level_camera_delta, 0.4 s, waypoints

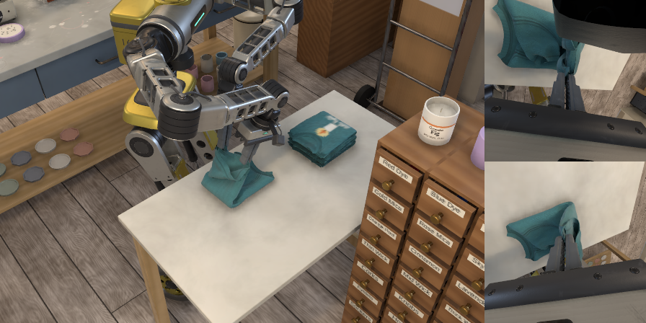R -15 994 1039, -34 93 -10, -71 -33 -62, 5. L -78 995 1103, -17 94 -31, -71 -33 -63, 4. Base. Camera 1139, -2 70 72, 100 2 0

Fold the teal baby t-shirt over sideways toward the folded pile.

R526524527494500506502 L526526527494500507502 B500500500
